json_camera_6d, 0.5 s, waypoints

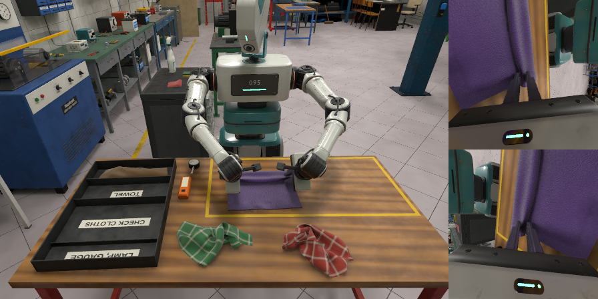R 42 118 1089, 10 23 97, 3 97 -23, 17. L 252 112 1090, -8 24 97, -4 -97 24, 17. Base. Camera 1535, -2 -85 -53
{"right": {"position": [0.042, 0.118, 1.089], "rotation": [0.995, -0.049, -0.086, 0.028, 0.972, -0.233], "gripper": 0.017}, "left": {"position": [0.252, 0.112, 1.090], "rotation": [-0.996, 0.017, -0.084, -0.037, -0.971, 0.237], "gripper": 0.017}, "base": [0.000, 0.000, 0.000]}

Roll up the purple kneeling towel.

{"right": {"position": [0.041, 0.119, 1.074], "rotation": [0.995, -0.050, -0.084, 0.029, 0.971, -0.237], "gripper": 0.026}, "left": {"position": [0.251, 0.112, 1.074], "rotation": [-0.996, 0.010, -0.088, -0.031, -0.970, 0.241], "gripper": 0.022}, "base": [0.000, 0.000, 0.001]}
